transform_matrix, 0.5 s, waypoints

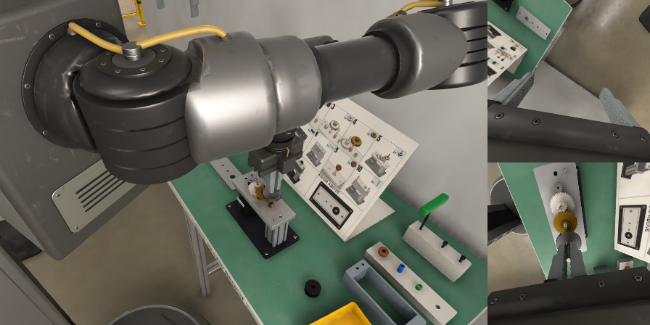R 376 -242 1003, 0 0 -100, 92 -38 0, 7. L 582 188 1257, 0 0 -100, 0 100 0, 110. Base. Camera -92 -473 1554, 61 41 -68, 55 -83 0
right matrix: 0.383 0.924 0.002 0.376 0.924 -0.383 0.001 -0.242 0.002 0.002 -1.000 1.003; gripper: 0.007
left matrix: -1.000 0.000 0.000 0.582 0.000 1.000 0.000 0.188 0.000 0.000 -1.000 1.257; gripper: 0.110
base: 0.000 0.000 0.000

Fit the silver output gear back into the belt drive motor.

right matrix: 0.383 0.924 0.012 0.376 0.924 -0.383 0.015 -0.241 0.018 0.006 -1.000 0.999; gripper: 0.000
left matrix: -1.000 0.000 0.000 0.582 0.000 1.000 0.000 0.188 0.000 0.000 -1.000 1.256
